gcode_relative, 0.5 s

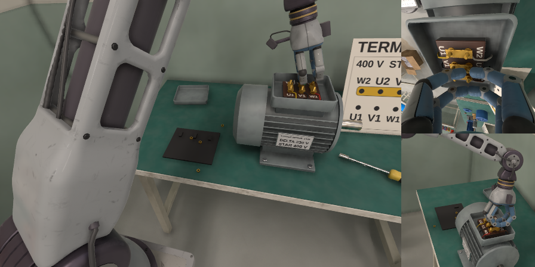R 834 -347 233, -20 -31 -93, 98 -2 -20, 5, tips 18 -10 131, 18 10 131, -18 6 130, -18 -6 130. Base. Camera 275 -214 535, 70 24 -68, 25 -96 -7

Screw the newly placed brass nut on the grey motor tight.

G91 G1 X-6.2 Y0.9 Z0.0 A0.0 B-0.1 C-19.3 S0.0
